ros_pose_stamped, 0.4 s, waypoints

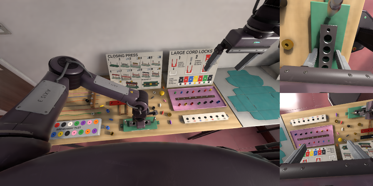R 397 -323 446, 0 0 -100, 0 100 0, 110. L 320 -11 34, 0 0 -100, -100 -5 0, 48. Base. Head -2 56. Camera 126 -4 693, 55 -1 -83, -3 -100 0
right_pose: {position: {x: 0.3973, y: -0.3234, z: 0.4456}, orientation: {x: 0.000, y: -1.000, z: -0.001, w: 0.001}}
right_gripper: {position: 0.1100}
left_pose: {position: {x: 0.3196, y: -0.0106, z: 0.0341}, orientation: {x: 0.724, y: -0.689, z: 0.000, w: 0.001}}
left_gripper: {position: 0.0479}
base: {forward: 0.0000, left: 0.0000, turn_left: 0.000}
head: {pan: -0.028, tilt: 0.981}

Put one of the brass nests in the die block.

right_pose: {position: {x: 0.3972, y: -0.3234, z: 0.4457}, orientation: {x: 0.000, y: -1.000, z: -0.001, w: 0.001}}
left_pose: {position: {x: 0.3295, y: -0.0002, z: 0.0716}, orientation: {x: 0.729, y: -0.685, z: 0.000, w: 0.001}}
base: {forward: 0.0000, left: -0.0001, turn_left: 0.000}
head: {pan: -0.030, tilt: 0.981}
